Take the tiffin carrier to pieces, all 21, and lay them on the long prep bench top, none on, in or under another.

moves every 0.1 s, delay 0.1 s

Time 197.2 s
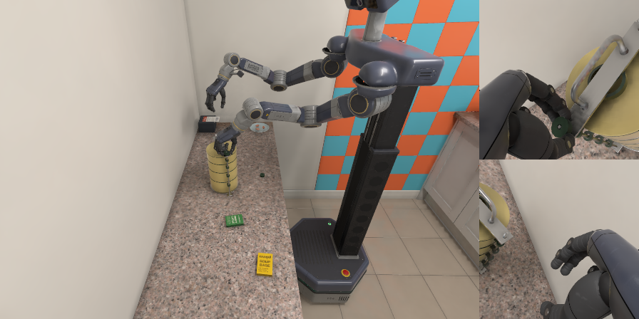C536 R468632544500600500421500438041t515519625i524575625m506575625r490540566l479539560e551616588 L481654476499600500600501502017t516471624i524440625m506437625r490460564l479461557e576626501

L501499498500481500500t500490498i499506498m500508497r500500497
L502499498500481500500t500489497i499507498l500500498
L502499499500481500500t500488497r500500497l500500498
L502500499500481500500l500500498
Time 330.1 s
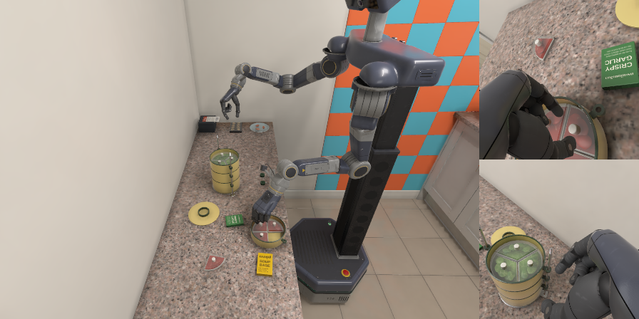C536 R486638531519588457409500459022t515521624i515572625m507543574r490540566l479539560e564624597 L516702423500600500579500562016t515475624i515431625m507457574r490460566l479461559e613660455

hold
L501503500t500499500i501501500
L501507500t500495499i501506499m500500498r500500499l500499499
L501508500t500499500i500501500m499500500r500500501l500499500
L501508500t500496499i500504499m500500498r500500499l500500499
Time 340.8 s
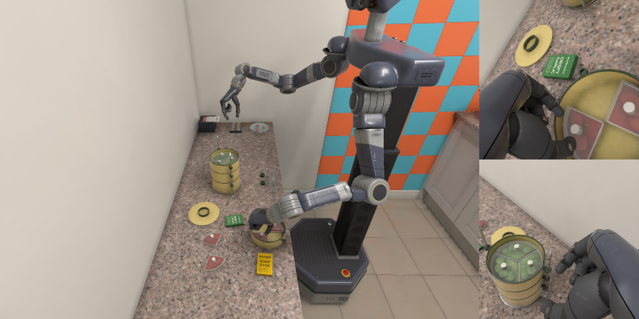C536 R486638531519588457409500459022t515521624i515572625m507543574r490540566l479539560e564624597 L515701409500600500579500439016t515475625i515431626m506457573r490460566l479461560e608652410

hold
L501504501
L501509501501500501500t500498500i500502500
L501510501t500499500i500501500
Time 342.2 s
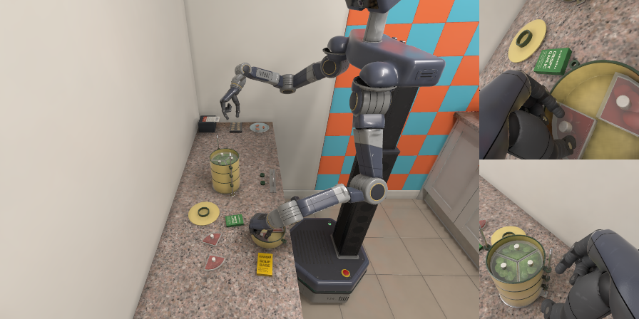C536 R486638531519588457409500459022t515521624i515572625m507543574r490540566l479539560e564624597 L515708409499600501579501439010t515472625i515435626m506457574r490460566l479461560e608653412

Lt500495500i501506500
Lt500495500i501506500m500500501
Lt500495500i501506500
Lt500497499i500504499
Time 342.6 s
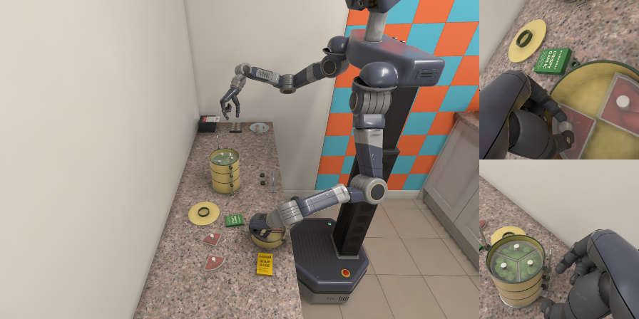C536 R486638531519588457409500459022t515521624i515572625m507543574r490540566l479539560e564624597 L515708409499600501579501439003t515467625i516441626m506457574r490460566l479461560e608653412

Lt500492497i501509496m500500498r500500498l500500499
Lt501487495i502514494m500500497r500500497l501500497
Lt501485495i502514494m500500497
Lm500500497r500500497l501499497
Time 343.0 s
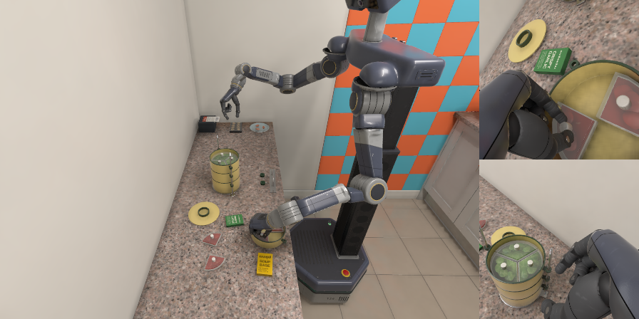C536 R486638531519588457409500459022t515521624i515572625m507543574r490540566l479539560e564624597 L515708409499600501579501439001t515466624i516443625m506457572r490460564l479461558e608653412

L501498501m500500497r500500497l500500497
L501492501m500500497
L501487501m500500497r500500497l500500498
L501484500
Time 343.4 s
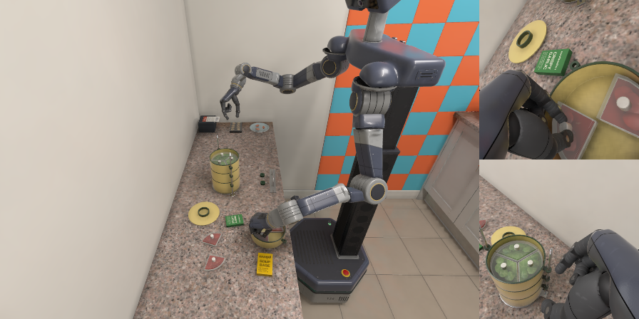C536 R486638531519588457409500459022t515521624i515572625m507543574r490540566l479539560e564624597 L515706409499600501579501439001t515466624i516443625m506457569r490460561l479461555e608653412

L501483499t502485495m500500497r500499497l500499498e501496492
L501483499
L501484500m500500497r500499498l500499498
L501485501
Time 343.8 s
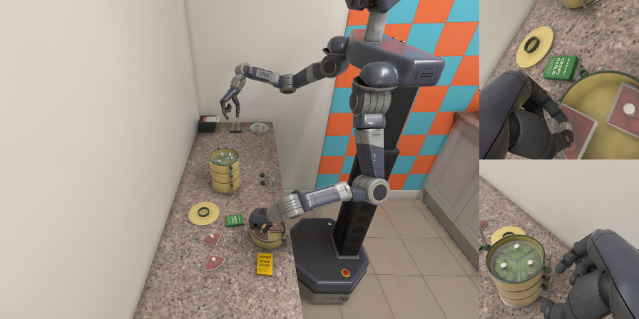C536 R486638531519588457409500459022t515521624i515572625m507543574r490540566l479539560e564624597 L515700409499600500579501439001t515466624i516443625m507456566r490459558l479460553e608652410

L502487501
L502492500m500499498r499499499l500499499
hold
hold
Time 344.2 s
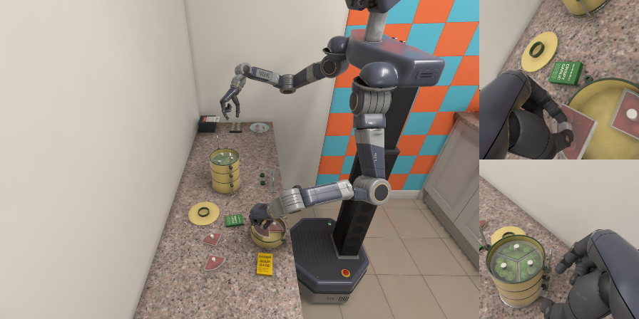C536 R486638531519588457409500459022t515521624i515572625m507543574r490540566l479539560e564624597 L515695409499600500579501439001t515466624i516443625m507456563r490458557l479459551e608652409

hold
L496499494500496500500
L491498486500491500500
L487498480500487500500
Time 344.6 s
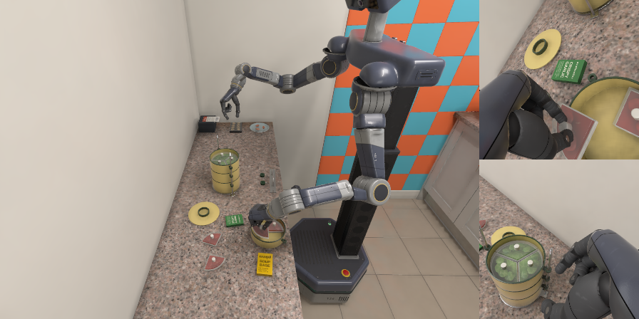C536 R486638531519588457409500459022t515521624i515572625m507543574r490540566l479539560e564624597 L513694406500600501583501444002t515466624i516443625m507455563r490458556l478459551e607651408

L485499477500484500500
L484499475500483501500
L483498476500483501500
L482498476500483500500
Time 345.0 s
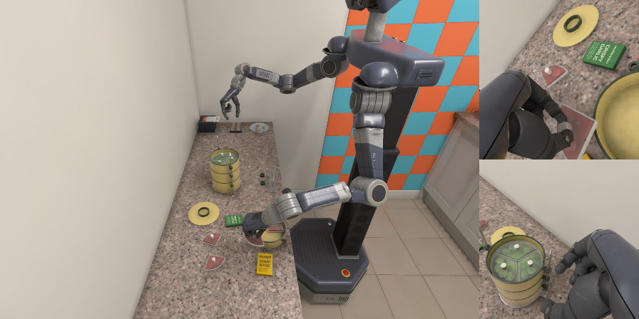C536 R486638531519588457409500459022t515521624i515572625m507543574r490540566l479539560e564624597 L505694396499600501594501467002t515466624i516443625m507455563r490458556l478459551e603650405

L482498476499483500500e488492489
L483498476499483500500
L484499476500484501500
L485504478500485501500
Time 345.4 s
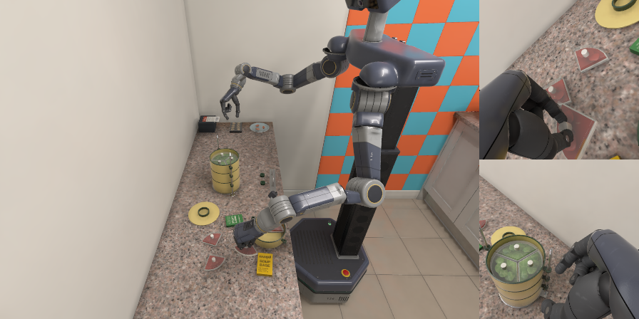C536 R486638531519588457409500459022t515521624i515572625m507543574r490540566l479539560e564624597 L498694386500600501599500489002t515466624i516443625m507455563r490458556l478459551e599647402

L488510481499485500500
L493515488499489500500
L497518495499493501500
L500519499500495501500
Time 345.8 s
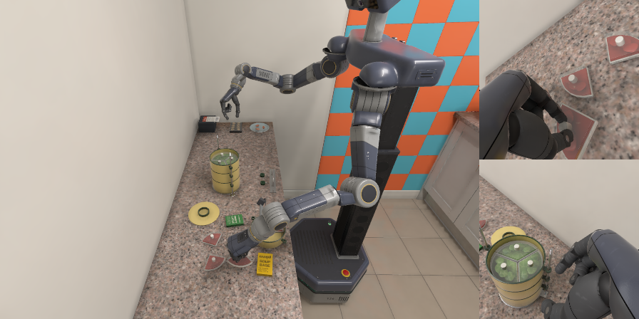C536 R486638531519588457409500459022t515521624i515572625m507543574r490540566l479539560e564624597 L493700378499600500600501509002t515466624i516443625m507455563r490458556l478459551e594646402

L501519501500497500500
L501517500499498500500
L501514500499498500500
L501507501500498500500
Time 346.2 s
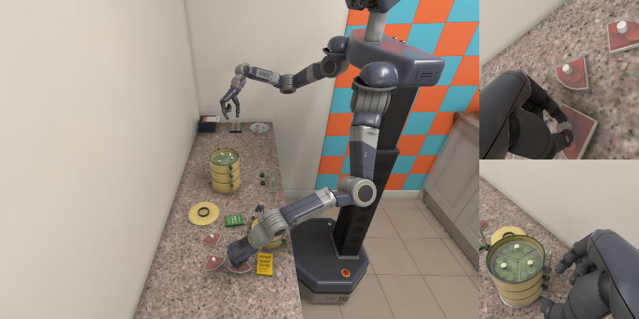C536 R486638531519588457409500459022t515521624i515572625m507543574r490540566l479539560e564624597 L493708378499600500599501513002t515466624i516443625m507455563r490458556l478459551e593648404

hold
hold
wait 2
L501501500
L501502500
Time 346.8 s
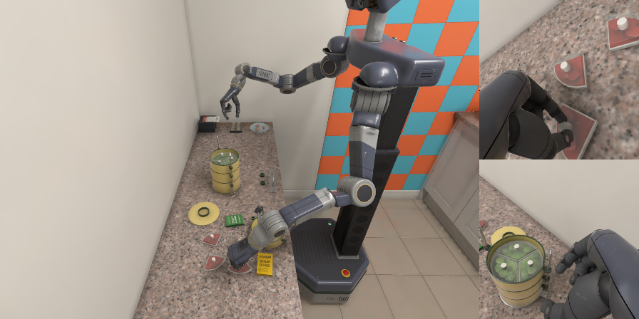C536 R486638531519588457409500459022t515521624i515572625m507543574r490540566l479539560e564624597 L493709378499600501599501514002t515466624i516443625m507455563r490458556l478459551e592648404

hold
hold
Lt502489497i502510497r500499499
Lt501496499i501504499r500499500
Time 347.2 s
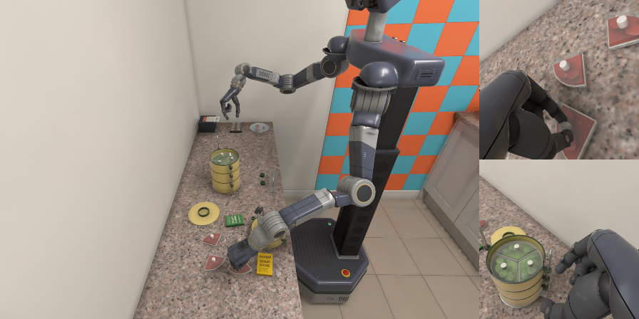C536 R486638531519588457409500459022t515521624i515572625m507543574r490540566l479539560e564624597 L493710378499600501599500514002t515466624i516443625m507455563r490458556l478459551e592648404

Lt500501500i500499500r500501500
Lt500502500i500498500r500501500
Lt500503500i499497500
Lt500504500i499496500
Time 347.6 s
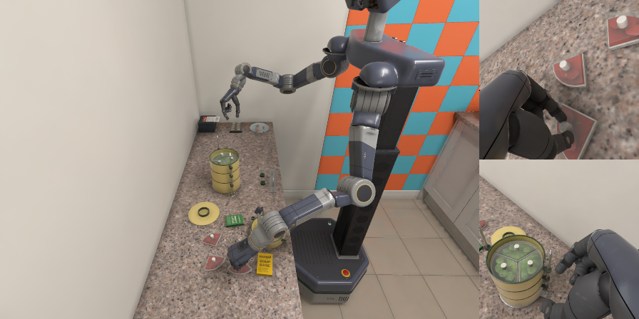C536 R486638531519588457409500459022t515521624i515572625m507543574r490540566l479539560e564624597 L493710378499600501599501514005t515468624i516441626m507455563r490458556l478459551e592648404

Lt500507500i499492500m500501505r500501502l501502502
Lt500505500m500501504r500501506l500502505
Lm500501508r500501505
Li500498500
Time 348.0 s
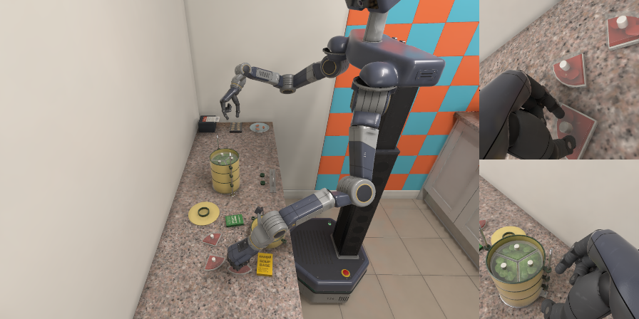C536 R486638531519588457409500459022t515521624i515572625m507543574r490540566l479539560e564624597 L493710378499600501599501514014t515474624i515433626m507457568r490459561l478461555e592648404

Lm500499504r500500502l500499503
Lm500500502r500500502
L501498500m499500502r500500502l501500502
L501490500m499500502r500500502l500500501
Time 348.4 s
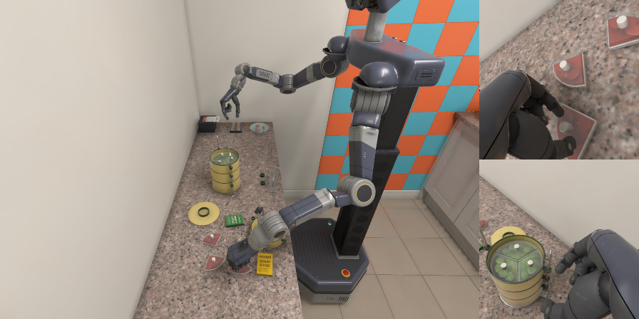C536 R486638531519588457409500459022t515521624i515572625m507543574r490540566l479539560e564624597 L493710378499600501599500514015t515474624i515432626m507457572r490459563l478460557e592648404

L502480501t500501500m500500502r500500502l500500501e504497495
L504472504500502500500r500500502l500500501
L507470508500505500500m500500501l501501501
L516480519500510500500l501501501
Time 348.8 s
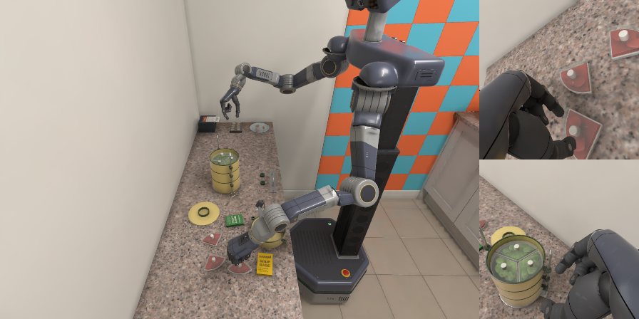C536 R486638531519588457409500459022t515521624i515572625m507543574r490540566l479539560e564624597 L494699380499600500599501511016t515475624i515431626m506457574r490460566l478460559e595647403

L524491530500515500500
L527496534500517500500
L528497534500518500500e520509514
L527498534500518500500
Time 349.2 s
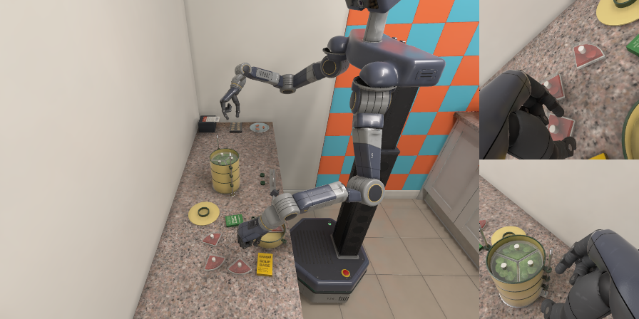C536 R487638531519588457409500459022t515521624i515572625m507543574r490540566l479539560e564624597 L505696394499600500599501486016t515475624i515431626m506457574r490460566l479461559e605652409

L526499533501518499500
L526498533501518499500
L526497533500518500500e508511529
L526497534500519500500e501514542
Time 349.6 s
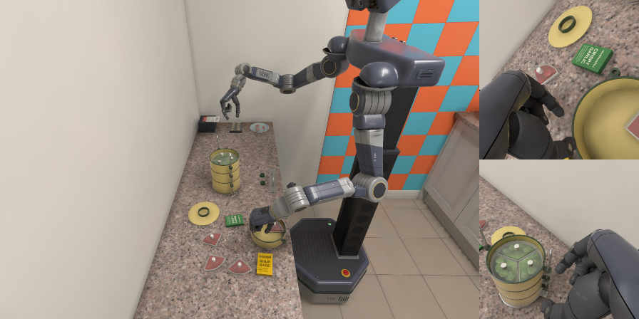C536 R486638531519588457409500459022t515521624i515572625m507543574r490540566l479539560e564624597 L515695406499600500593501463016t515475624i515431626m506457574r490460566l479461559e610655416

L527499534500518499500e495512548
L526504532500517499500e494508548
L522508528501515499500t500499500e494505542
L515513518501509499500
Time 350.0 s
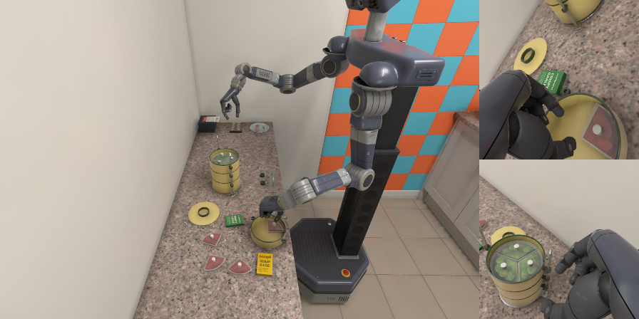C536 R486638531519588457409500459022t515521624i515572625m507543574r490540566l479539560e564624597 L527696422498600500579502439016t515475624i515431626m506457574r490460566l479461559e609661442

L508517508500504499500
L504511501
hold
L501500500
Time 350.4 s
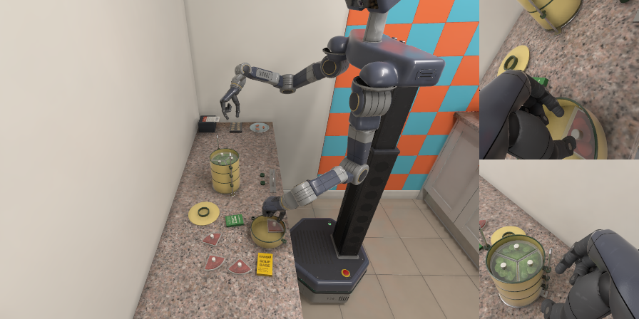C536 R486638531519588457409500459022t515521624i515572625m507543574r490540566l479539560e564624597 L529700424499600500577501436015t515474624i515431626m506457574r490460566l479461560e609661447

hold
L501501500
L502505499
L502509498i500501500
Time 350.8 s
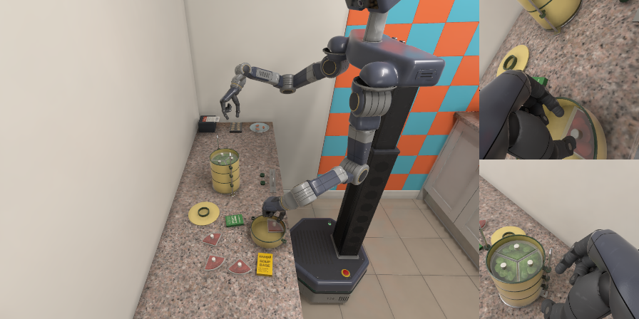C536 R486638531519588457409500459022t515521624i515572625m507543574r490540566l479539560e564624597 L529702424499600500577501436015t515474624i515431626m506457574r490460566l479461560e609661447

L502511498
L503511498i500502500
L503511497500500499500t500499500i500501500
L502510498
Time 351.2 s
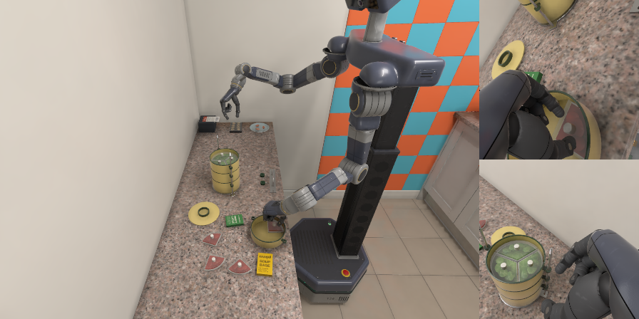C536 R486638531519588457409500459022t515521624i515572625m507543574r490540566l479539560e564624597 L530707422500600500577500436014t515474624i515433626m506457574r490460566l479461560e608661447

L502505499
hold
hold
L501501500
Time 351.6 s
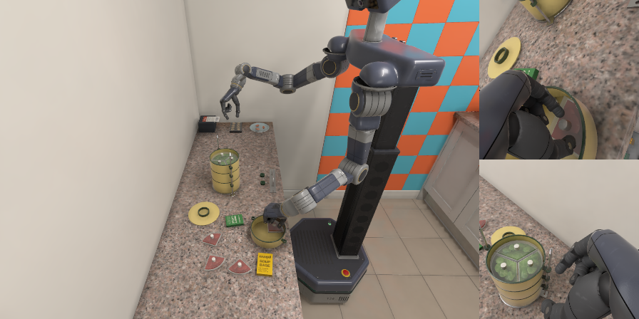C536 R487638531519588457409500459022t515521624i515572625m507543574r490540566l479539560e564624597 L530708422500600500577500436014t515474624i515433626m506457574r490460566l479461560e608661447

Lt500496500i500505499
Li500506500
Lt500496500
Lt499496500i500505500
Lt500496500i501507500
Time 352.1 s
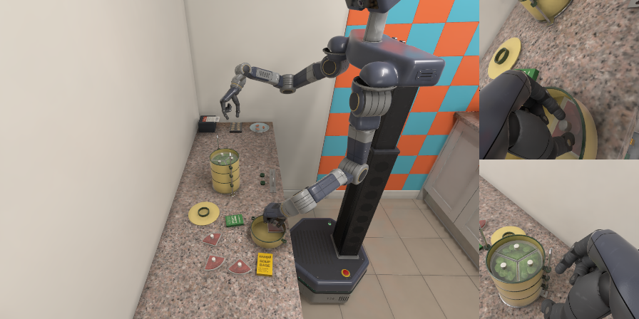C536 R486638531519588457409500459022t515521624i515572625m507543574r490540566l479539560e564624597 L530708422500600501577500436007t515469624i515437626m506457574r490460566l479461560e608661447

Lt500496500i501507500
Lt500496500i501507499
L501501499t500499500i500504499
Lt500494498i501509497m500500499r500500499l500500499
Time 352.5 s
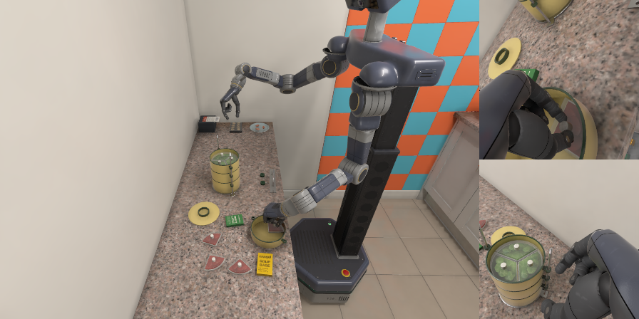C536 R487638531519588457409500459022t515521624i515572625m507543574r490540566l479539560e564624597 L530708422500600501577500436002t515467625i516442626m506457574r490460566l479461560e608661447

Lt501488496i502513495m500500497r500500497l500500497
Lt502485495i503515494
Lm500500497r500500497l501500497
Lt501485495i502515495m500500497r500500497l501499498
Li502515495m500500497l501499498
Lm500500497r500500497l500500498
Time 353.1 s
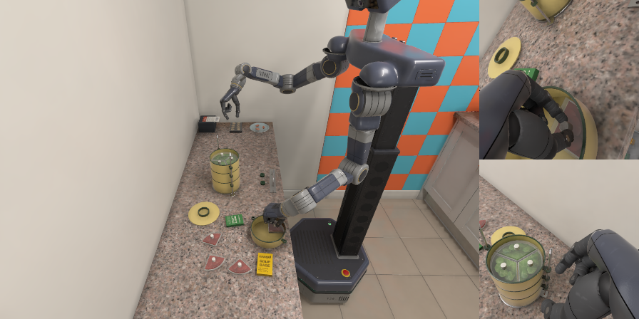C536 R487638531519588457409500459022t515521624i515572625m507543574r490540566l479539560e564624597 L530708422500600501577500436001t515466624i516443626m506456570r490460561l479460555e608661447

hold
Lm500500497r500499497l500500498
L501499499
L501493499
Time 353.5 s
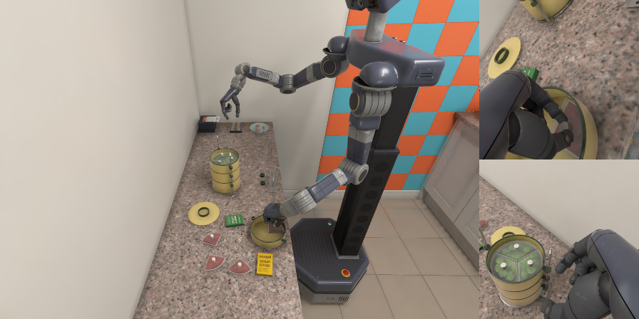C536 R486638531519588457409500459022t515521624i515572625m507543574r490540566l479539560e564624597 L530708422500600500577500436001t515466624i516443626m506456566r490459558l479460553e608661447

L501486500m500500497r500499498l500499499
L501482500
L501481500
L501481499t502485495m500499499r499499499l500499499
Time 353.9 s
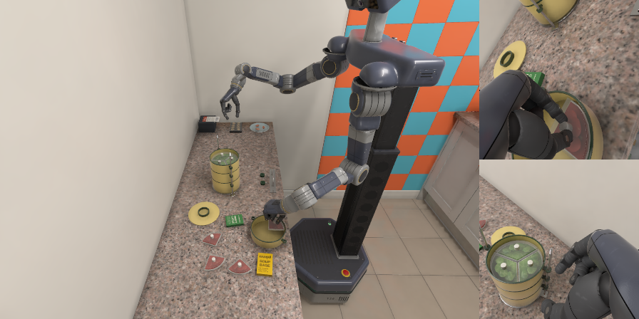C536 R486638531519588457409500459022t515521624i515572625m507543574r490540566l479539560e564624597 L530701422500600500577500436001t514466624i516443626m506456563r490458556l479459552e609661446

L499482498
L491486496500496500500
L481490492500490500500e497499480
L474495489501487500500
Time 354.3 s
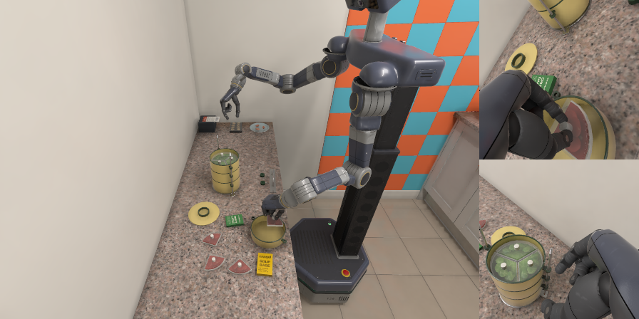C536 R487638531519588457409500459022t515521624i515572625m507543574r490540566l479539560e564624597 L526695421500600500580500440001t515466624i516443626m506455563r490458556l478458551e609661441

L470499487500485501500
L470500485500484501500
L470500485500484500500
L470499485500484501500
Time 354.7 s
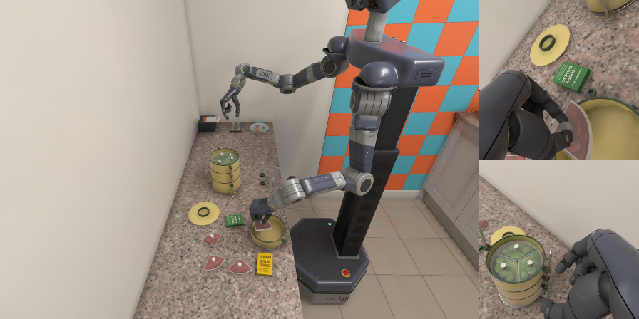C536 R486638531519588457409500459022t515521624i515572625m507543574r490540566l479539560e564624597 L511695414501600501593499462001t515466624i516443626m506455563r490458556l478458551e604659427

L469498485499484501500
L469498485499484500500
L470500485500484501500t503485495r500499500
L474505487500486501500
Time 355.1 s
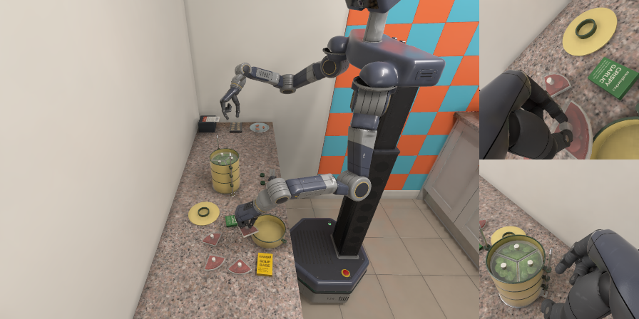C536 R486638531519588457409500459022t515521624i515572625m507543574r490540566l479539560e564624597 L497694407501600501599500485001t515466624i516443626m506455563r490457556l478458551e596656419

L481511490499489501500
L489516494499494501500
L496518498e497499497
L500518499500499500500e500499498
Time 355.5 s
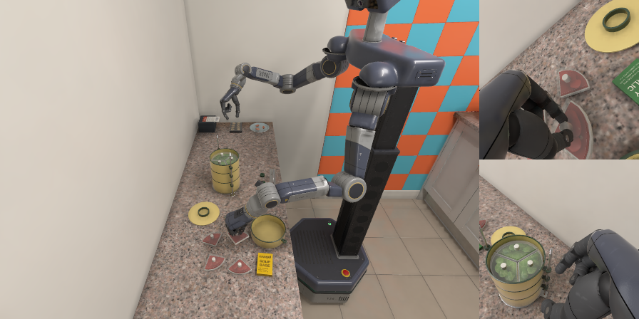C536 R486638531519588457409500459022t515521624i515572625m507543574r490540566l479539560e564624597 L490701405500600501600500495001t515466624i516443626m506455563r490457556l478458551e592654416

L502518499
L501517501
L501514501
L501508500
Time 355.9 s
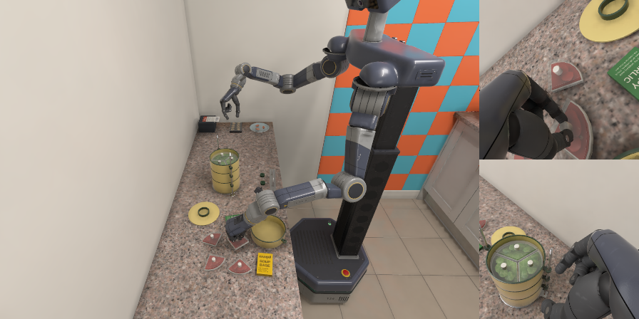C536 R487638531519588457409500459022t515521624i515572625m507543574r490540566l479539560e564624597 L490708405501600501600499496001t515466624i516443626m506455563r490457556l478458551e592655417

hold
hold
hold
L501500500
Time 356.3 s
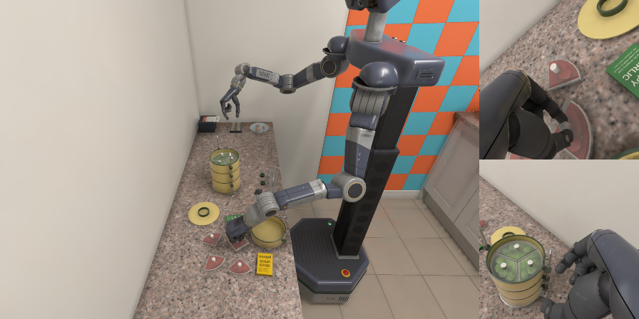C536 R486638531519588457409500459022t515521624i515572625m507543574r490540566l479539560e564624597 L490709405500600501600500496001t515466624i516443626m506455563r490457556l478458551e592655417

L501501500
L501501500
hold
hold
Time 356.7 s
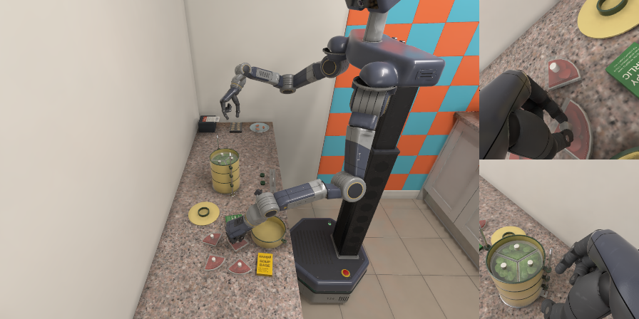C536 R487638531519588457409500459022t515521624i515572625m507543574r490540566l479539560e564624597 L490710405500600501600500496001t515466624i516443626m506455563r490457556l478458551e592655417

R494503498 Lt501493498i501507498
R486508497500501500500 L501498500t499500500i500501500
R478512496 L501491500t500502500i500499500
R472515495t501501500 L501481500t501500500
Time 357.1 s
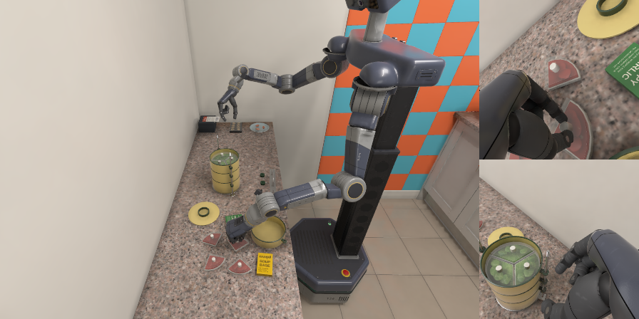C536 R482641530519588457408500460022t515521624i515572625m507543574r490540566l479539560e563624596 L490709405500600501600500496003t515467624i516442626m506455563r490457556l478458551e592655417

R468518493 L501472501t501501500i500499500
R468521492500501501500 L501467504501499501500t500499500i500500499
R476524490t500505499i500495499m500500499r500500499l500500499 L501465513504496501500t500508500i499490499m500500502r500501502l500501501
R486525487t499500500i500501500m499500500r501500500l501500500e491501485 L501465523506494501500t500503500i499495500m500500504r500500504l501503503
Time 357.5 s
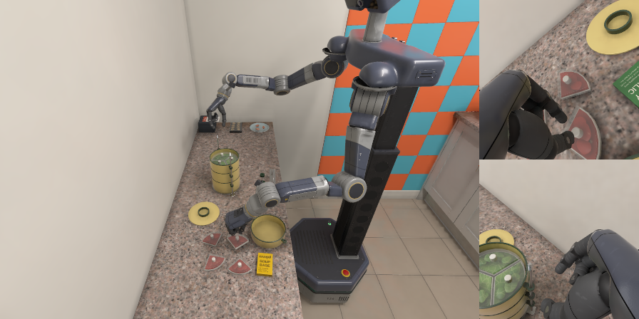C536 R467651526519588457408500460019t515523624i515572625m507543574r490540566l479539559e553622585 L490695407499600503600501499006t515469625i516440625m506455563r490457556l478459551e592655417

R496524487t500505499i500496499r500500499 L500466532508494501500t500509500i499489500m500501504r500501504l501502505
R502522488500501500500t500498501i500502501m500500501r500500501l500500501 L500468536509493501500t500502500i500497500m500501507r500503504
R505522488t500503500i500495500m501500500r500500499l500500499 L501470537509492501500t500504500i500495500m500500504r500502504l500500502e497501504
R506521489t500497501i500501501r500500501l499500500 L502470536509492502500i500498500m500499504r500501504l500500502e497501503
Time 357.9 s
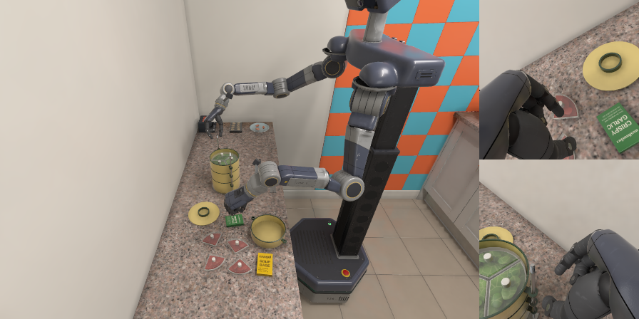C536 R466662520519588456408500461017t515524624i515571625m506543574r490540566l479539560e552625582 L490680423496599516599502510017t515475625i515431626m506456570r490460562l479461556e592656420

R506517490 L503470537509492502500t500502500i500498500m500500502r500499503e496501504
R505512492m499500500l500500501 L503470539510492501500m500500502r500500502l500500502
R504506496t500499500 L502470538510492501500t500501500m500500502r500500502
R502502499 L501470537509492502500t500501500i500499500l500500502
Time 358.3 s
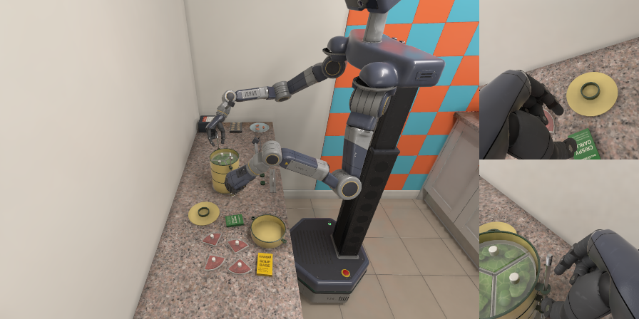C536 R468668517518588457408500461019t515523625i516571626m506543574r490540567l479539560e554628580 L491667440491595529597502523020t515477625i515429626m507456572r490460565l478461558e590656422

Rr500500499 L501471537509492502500m500500502
L501472538509493502500l501500501
L500480538509493501500
L498490537508494501500i500501500
